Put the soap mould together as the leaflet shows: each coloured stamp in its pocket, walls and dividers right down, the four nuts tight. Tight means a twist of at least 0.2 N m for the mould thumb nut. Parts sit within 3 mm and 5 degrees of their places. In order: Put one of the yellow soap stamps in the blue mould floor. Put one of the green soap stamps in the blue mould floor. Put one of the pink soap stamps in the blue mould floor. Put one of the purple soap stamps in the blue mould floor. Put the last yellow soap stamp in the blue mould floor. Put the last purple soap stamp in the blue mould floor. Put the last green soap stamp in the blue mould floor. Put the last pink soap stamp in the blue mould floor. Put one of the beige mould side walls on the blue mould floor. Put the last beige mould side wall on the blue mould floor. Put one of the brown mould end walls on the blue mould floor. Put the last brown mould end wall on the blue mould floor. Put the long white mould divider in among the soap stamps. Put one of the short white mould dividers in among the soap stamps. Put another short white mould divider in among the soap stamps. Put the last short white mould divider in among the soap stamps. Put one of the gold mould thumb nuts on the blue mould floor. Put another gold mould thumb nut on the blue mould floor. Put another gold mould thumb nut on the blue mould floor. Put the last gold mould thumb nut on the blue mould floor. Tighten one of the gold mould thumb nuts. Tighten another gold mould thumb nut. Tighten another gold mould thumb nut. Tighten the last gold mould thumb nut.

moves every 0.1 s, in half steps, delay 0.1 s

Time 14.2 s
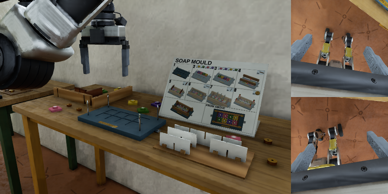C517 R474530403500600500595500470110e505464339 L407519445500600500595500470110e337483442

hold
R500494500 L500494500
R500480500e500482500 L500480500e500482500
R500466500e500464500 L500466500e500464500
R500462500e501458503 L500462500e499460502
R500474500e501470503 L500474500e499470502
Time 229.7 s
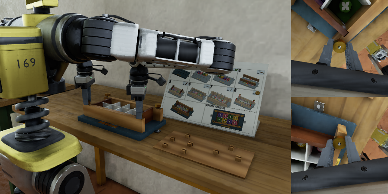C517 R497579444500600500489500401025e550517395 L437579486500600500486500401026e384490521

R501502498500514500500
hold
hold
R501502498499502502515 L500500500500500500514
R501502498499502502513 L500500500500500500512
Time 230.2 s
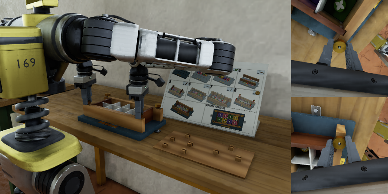C517 R497579444501600500476500403026e549518395 L437579486500600500474500404025e384490521

R500500500500502500500
hold
R500496500 L500498500
R500480500 L500480500
R501464503500494500500e503476503 L502464501500494500500
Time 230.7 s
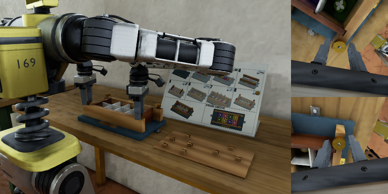C517 R497579444500600500475500403039e549518395 L437579486500600500474500404037e384490521

R505462508500466500500e502472505 L504464506500466500500
R510472514500436500500e503476503 L507474511500436500500
R513482517500414500500 L510484514500414500500
R514488520500404500500 L511490517500404500500e499492497
R514492520500400500500 L511492517500400500500
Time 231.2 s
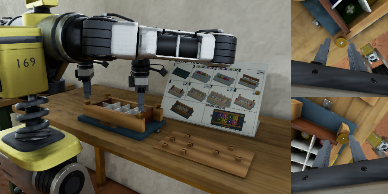C517 R499571446500600500515500401039e550512396 L439571488500600500514500401037e381486520

R513494522500398500500 L513494517500400500500
R513494522500398500500 L511494517500400500500
R516494521500400500500e499486508 L511496517500400500500e504494499
R516494521500400500500 L511496517500400500500e507492498
R514494520500398500500 L511496517500400500500e507496498
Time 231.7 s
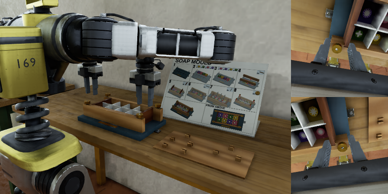C517 R503569452500600500588500452039e550510397 L442570492500600500587500451037e382485519

R514494520500402500500 L513494517500400500500e503494499
R512496519500408500500 L513494517500400500500e507496498
R510496514501428498500 L512496515500402500500e507494498
R507498511501448498504 L512496515500404500500e504494499
R507498509500458500500 L508496514500418500500e503494499
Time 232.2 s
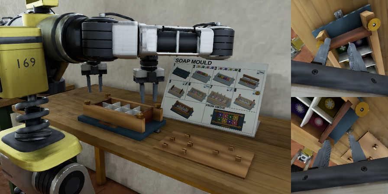C517 R506568457500600500594500533039e550508399 L445568497500600500592500539037e383484519

R507498509500458500500 L507496511500432500504e503496499
R507496511500450500500 L505498508500446500500e503496499
R509496512500440500500 L505498508500452500500
R511496517500424500500 L505498508500456500500
R512496519500408500500 L505498508500454500500
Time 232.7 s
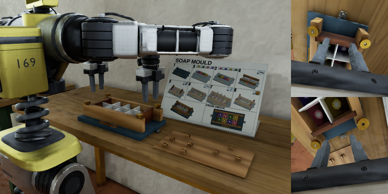C517 R508567459500600500570500571043e549507401 L447568499500600500553501585041e384483519

R514496520500400500500 L507498509500440500500
R514496520500398500500e499490508 L508498514500424500500
R514498520500398500500 L512496515502410501500e510488497
R513498522500400500500 L511496517502402501500e512484496
R514498520500400500500 L513496517500400500500e512486496
